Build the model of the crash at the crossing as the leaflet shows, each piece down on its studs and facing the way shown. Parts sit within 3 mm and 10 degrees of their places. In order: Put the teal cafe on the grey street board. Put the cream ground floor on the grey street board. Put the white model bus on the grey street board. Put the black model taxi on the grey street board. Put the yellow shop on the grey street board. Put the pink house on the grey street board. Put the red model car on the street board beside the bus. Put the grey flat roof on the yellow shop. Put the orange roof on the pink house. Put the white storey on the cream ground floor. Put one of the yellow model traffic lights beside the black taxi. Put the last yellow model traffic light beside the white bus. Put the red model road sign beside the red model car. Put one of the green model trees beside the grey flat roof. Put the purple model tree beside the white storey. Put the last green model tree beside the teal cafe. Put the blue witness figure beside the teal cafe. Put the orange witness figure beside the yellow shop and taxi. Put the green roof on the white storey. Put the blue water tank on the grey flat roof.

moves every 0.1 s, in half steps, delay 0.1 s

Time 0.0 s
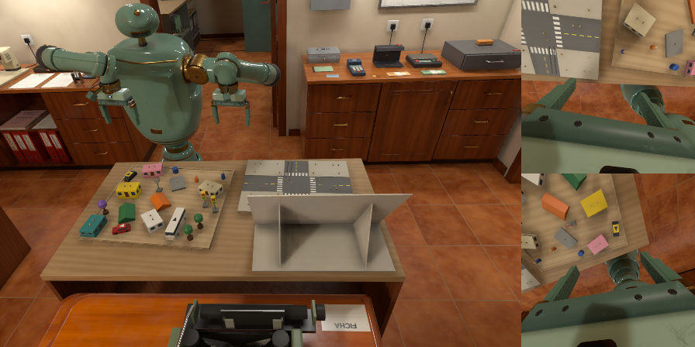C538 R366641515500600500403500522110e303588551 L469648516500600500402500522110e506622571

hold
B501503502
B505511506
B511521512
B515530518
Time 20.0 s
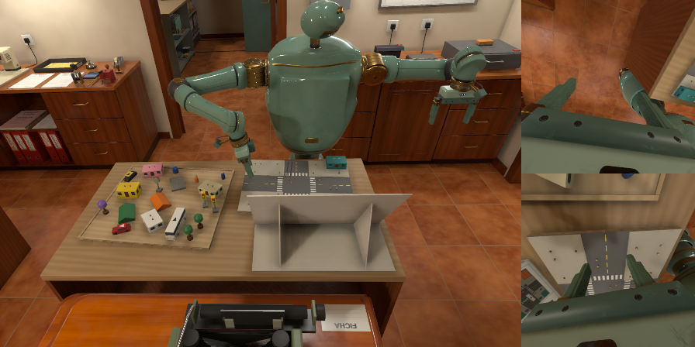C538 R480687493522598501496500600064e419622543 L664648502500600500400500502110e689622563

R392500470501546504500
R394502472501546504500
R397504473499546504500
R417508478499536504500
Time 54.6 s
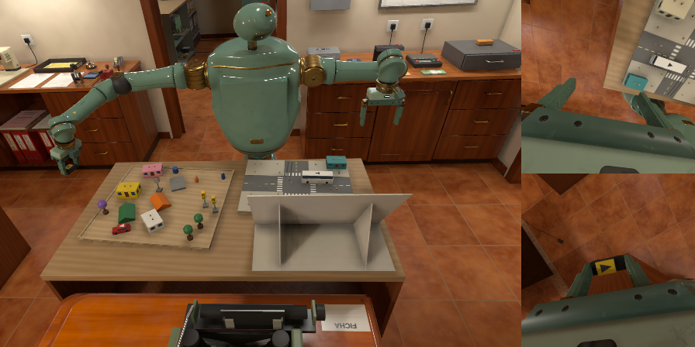C538 R295692519471595510533501594057e352623570 L603648504500600500400500503110e629622565

hold
hold
hold
R508488500500502500500
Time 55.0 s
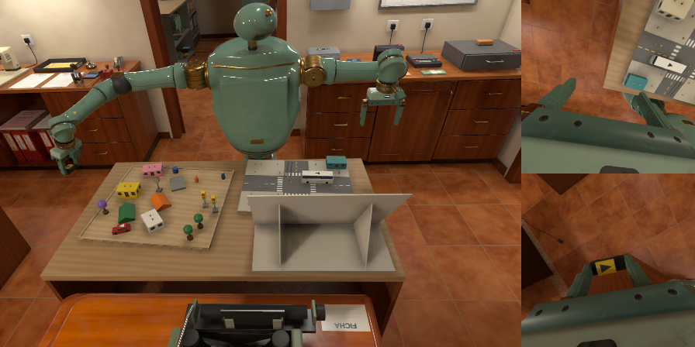C538 R295692519471595510533501594057e352623570 L603648504500600500400500503110e629622565

R521478497500504500500
R549474494500510500500
R579476490500516500500
R597484486502518501500
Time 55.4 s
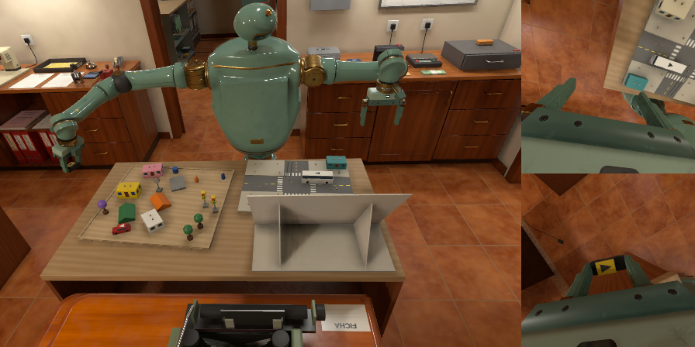C538 R300689518471595510537501593057e352622573 L603648504500600500400500503110e629622565

R605492486502520499500
R609498485501520498500
R609498485501522498500
R611498485501522498500
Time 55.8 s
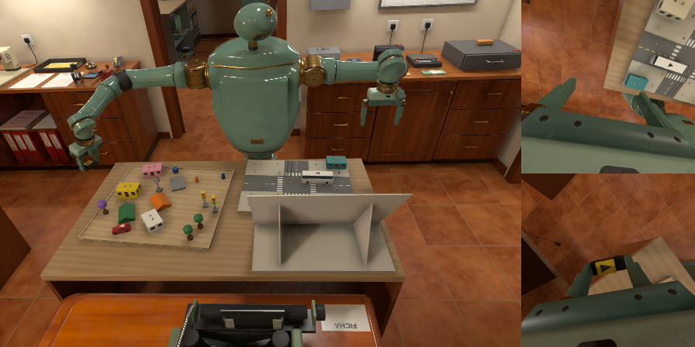C538 R321686514472595515549501587057e352622576 L603648504500600500400500503110e629622565

R611500485501522498500
R609502485501520498500
R609502485501520498500
R612500484501522498500
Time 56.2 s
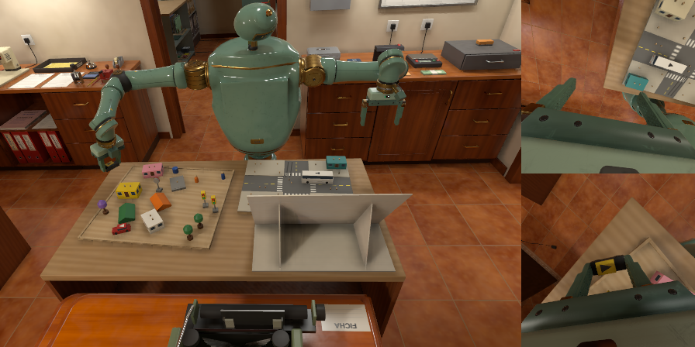C538 R344686511475595519562501578057e352622571 L603648504500600500400500503110e629622565

R612500484501522498500
R612500484501522498500e511500441
R609500485501520498500e513498441
R609500485501520498500e519504435
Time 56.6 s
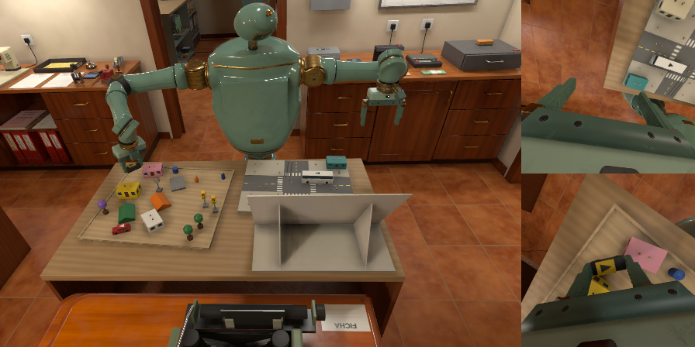C538 R368686507479595523574501568057e354623561 L603648504500600500400500503110e629622565

R611502485501522498500e524510430
R609500485501522498500e529512429
R609500485501520498500e533510428
R610500483499520498500e539516428
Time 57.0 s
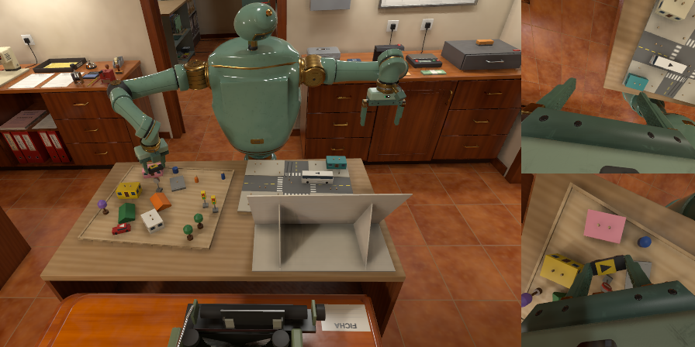C538 R391686503482595526583500555057e358624546 L603648504500600500400500503110e629622565

R610500483499520498500
R609500485501522498500
R609500485501522498500
R612500484501520498500
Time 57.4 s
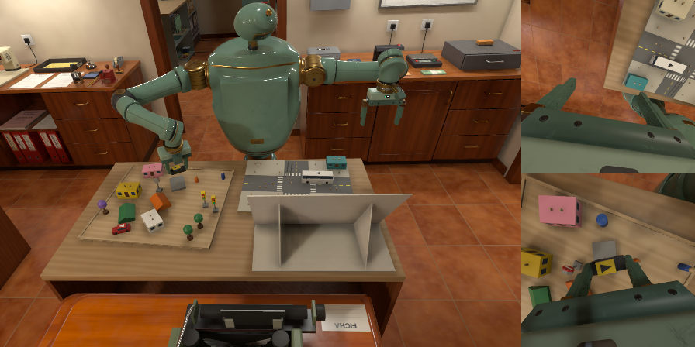C538 R414686499486595528591501542057e368628531 L603648504500600500400500503110e629621565

R612500484501520498500
R610498483499522498500
R610498483499522498500
R610500483500520500500
